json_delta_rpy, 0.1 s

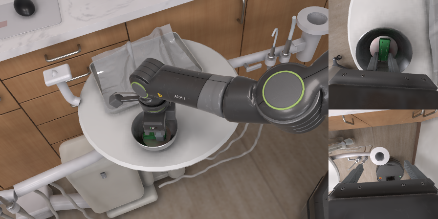R 595 75 233, 0 0 -100, 0 -100 0, 110. L 343 702 24, 0 0 -100, 91 -42 0, 25. Camera -106 781 746, 57 -13 -81, -34 -93 -10

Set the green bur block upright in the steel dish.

{"right": {"position": {"x": 0.0, "y": 0.1, "z": 0.0}}, "left": {"position": {"x": 0.0, "y": 0.0, "z": -0.5}, "grip": 0.36}}
